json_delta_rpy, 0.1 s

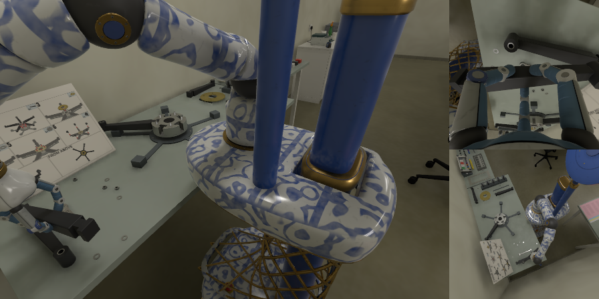R 322 463 898, 1 -18 -98, 96 -27 6, 35, tips 0 -26 145, 20 8 144, -25 16 146. Base. Camera -207 488 1296, 49 -66 -56, -82 -58 -3

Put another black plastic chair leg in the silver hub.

{"arm": {"position": {"x": 7.8, "y": -21.1, "z": 3.5}, "rotation": {"roll": 0.7, "pitch": 0.7, "yaw": 4.6}, "grip": 0.14}}
